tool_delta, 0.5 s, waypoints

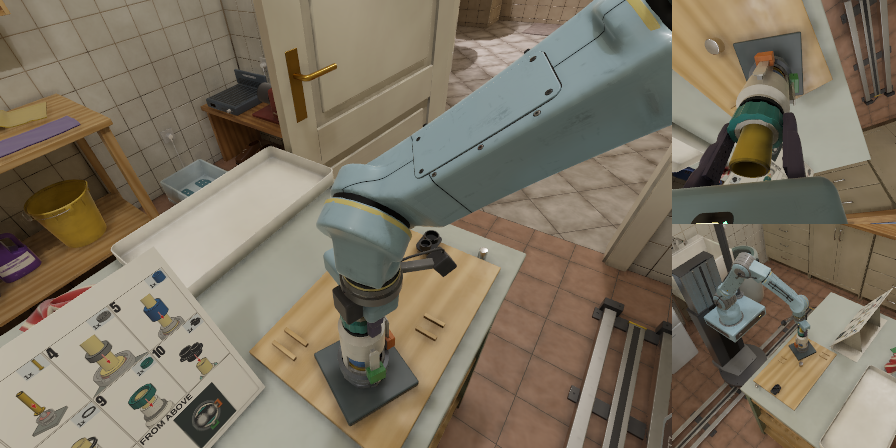R 10 409 246, -1 100 1, 52 1 -85, 54. Camera 603, -6 68 73, 100 9 0

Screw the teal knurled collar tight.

R495500502500500515491
